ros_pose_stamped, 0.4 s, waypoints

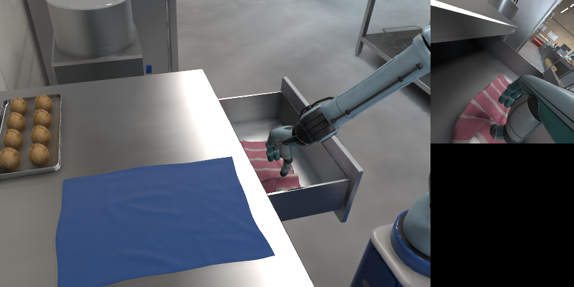R 578 307 712, 0 0 -100, 100 7 0, 50, tips 18 22 148, 25 90 149, 4 89 149, -15 90 145, -33 93 130. Camera -235 748 1509, 75 -22 -63, -27 -96 3
pose: {position: {x: 0.5785, y: 0.3069, z: 0.7123}, orientation: {x: 0.681, y: 0.732, z: 0.001, w: 0.001}}
gripper: {position: 0.0497}
thumb: {thumb_x: 0.0179, thumb_y: 0.0221, thumb_z: 0.1480}
index: {index_x: 0.0251, index_y: 0.0897, index_z: 0.1492}
middle: {middle_x: 0.0043, middle_y: 0.0894, middle_z: 0.1491}
ring: {ring_x: -0.0150, ring_y: 0.0904, ring_z: 0.1445}
little: {little_x: -0.0332, little_y: 0.0927, little_z: 0.1302}

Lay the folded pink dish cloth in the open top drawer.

pose: {position: {x: 0.5670, y: 0.3084, z: 0.7230}, orientation: {x: 0.476, y: 0.879, z: 0.014, w: -0.001}}
gripper: {position: 0.0499}
thumb: {thumb_x: 0.0182, thumb_y: 0.0224, thumb_z: 0.1480}
index: {index_x: 0.0251, index_y: 0.0896, index_z: 0.1492}
middle: {middle_x: 0.0043, middle_y: 0.0887, middle_z: 0.1490}
ring: {ring_x: -0.0150, ring_y: 0.0903, ring_z: 0.1445}
little: {little_x: -0.0331, little_y: 0.0922, little_z: 0.1302}
